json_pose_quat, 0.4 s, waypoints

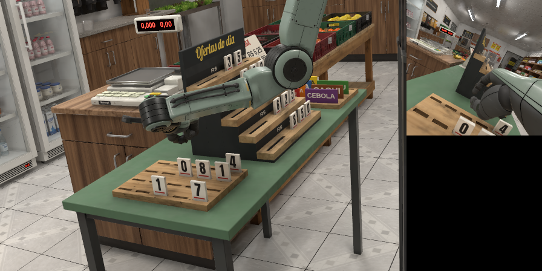R 528 -8 897, 15 -42 -90, -22 -90 38, 0, tips 25 68 139, 27 104 150, 7 41 110, -13 46 71. Base. Camera 19 1319 1391, 30 -90 -32, -95 -27 -13
{"arm": {"position": [0.528, -0.008, 0.897], "rotation": [0.206, 0.969, -0.091, 0.098], "gripper": 0.000, "thumb": [0.025, 0.068, 0.139], "index": [0.027, 0.104, 0.150], "middle": [0.007, 0.041, 0.110], "ring": [-0.013, 0.046, 0.071]}, "base": [0.000, 0.000, 0.000]}

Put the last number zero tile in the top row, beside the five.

{"arm": {"position": [0.531, 0.022, 0.863], "rotation": [0.205, 0.962, -0.166, 0.072], "thumb": [0.023, 0.068, 0.139], "ring": [-0.013, 0.046, 0.072]}}
